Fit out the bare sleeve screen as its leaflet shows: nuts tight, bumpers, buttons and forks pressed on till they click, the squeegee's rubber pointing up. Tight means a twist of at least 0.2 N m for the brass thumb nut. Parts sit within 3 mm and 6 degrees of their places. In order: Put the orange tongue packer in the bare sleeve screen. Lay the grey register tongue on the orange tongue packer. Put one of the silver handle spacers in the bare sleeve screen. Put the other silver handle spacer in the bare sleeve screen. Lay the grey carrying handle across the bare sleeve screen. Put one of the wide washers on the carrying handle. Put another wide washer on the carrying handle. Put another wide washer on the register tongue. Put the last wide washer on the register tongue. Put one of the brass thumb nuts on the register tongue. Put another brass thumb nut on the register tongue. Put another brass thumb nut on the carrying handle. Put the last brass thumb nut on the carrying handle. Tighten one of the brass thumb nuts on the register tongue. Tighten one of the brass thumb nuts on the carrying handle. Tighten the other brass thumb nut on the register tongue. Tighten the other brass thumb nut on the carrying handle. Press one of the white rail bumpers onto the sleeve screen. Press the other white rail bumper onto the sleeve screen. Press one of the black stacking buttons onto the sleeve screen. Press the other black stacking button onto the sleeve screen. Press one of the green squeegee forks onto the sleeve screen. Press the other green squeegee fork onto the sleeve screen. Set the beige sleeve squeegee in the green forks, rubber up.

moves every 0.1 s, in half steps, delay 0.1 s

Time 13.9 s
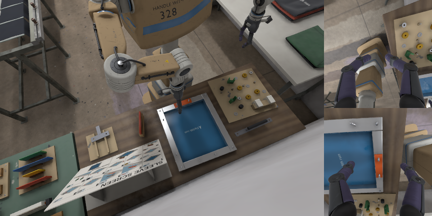C566 R502686343500600500481500598114t500434646i500565647e457597324 L601670423499600500511500401034t500526646i500475647e635582458

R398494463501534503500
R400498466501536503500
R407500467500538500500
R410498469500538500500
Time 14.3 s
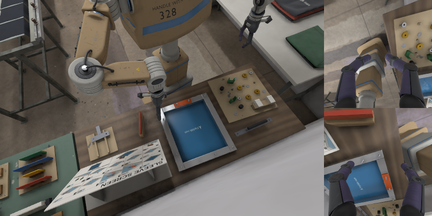C566 R481685335500600501508499600115t500433646i500565647e434597323 L600670423499600500511500401034t500526646i500475647e635582458

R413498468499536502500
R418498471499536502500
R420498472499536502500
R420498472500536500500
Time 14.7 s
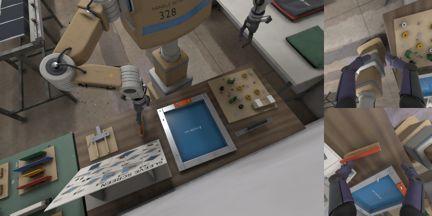C566 R463685328500600500535500594115t500433646i500565647e414596328 L600670423500600500511500401034t500526646i500475647e635582458

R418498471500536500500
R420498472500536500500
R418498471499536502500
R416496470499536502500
